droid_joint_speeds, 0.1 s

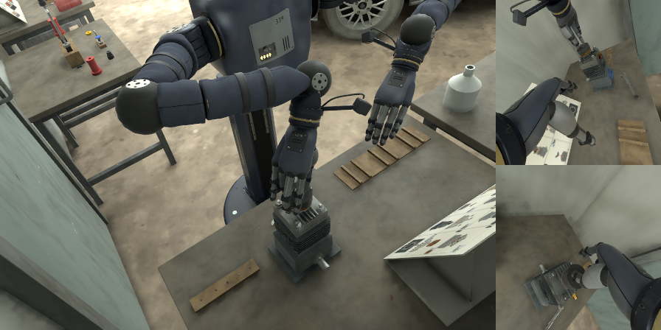R joints 108 36 -104 115 75 -107 132, 496 -190 273, 0 0 -100, 53 -85 0, 47, tips 17 44 123, 21 105 124, 4 107 126, -12 59 122, -28 104 102. L joints 86 57 -87 126 84 -43 9, 439 76 248, 4 -19 -98, -47 87 -18, 96, tips 15 14 122, 21 -109 123, 4 -109 124, -13 -109 121, -28 -107 100. Torso joints 689. Base. Camera 896 -457 894, -63 25 -74, 52 84 -16

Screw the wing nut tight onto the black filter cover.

[0.00, 0.00, 0.00, 0.01, 0.01, -0.01, 0.01, 0.51, -0.010, -0.040, 0.010, 0.000, 0.000, 0.000, 0.000, 0.000, 0.000, -0.006, -0.019, -0.004, 0.000, 0.000, 0.000, 0.00, 0.01, 0.00, 0.01, 0.00, 0.00, 0.00, 0.00, 0.000, 0.000, 0.000, 0.000, 0.000, 0.000, 0.000, 0.000, 0.000, 0.000, 0.000, 0.000, 0.000, 0.000, 0.000, 0.000, 0.000, 0.000, 0.00]
